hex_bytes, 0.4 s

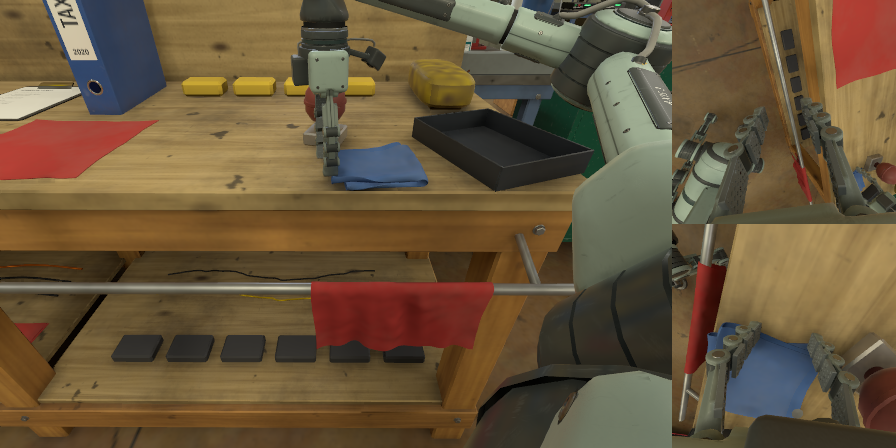R -15 228 518, 0 100 0, -19 0 98, 65. L -484 60 253, 0 94 35, 1 -35 94, 44. Camera 1107, 0 57 82, 100 0 0

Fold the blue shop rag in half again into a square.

80280480D8057FD7BC5E38018008008008008009EA
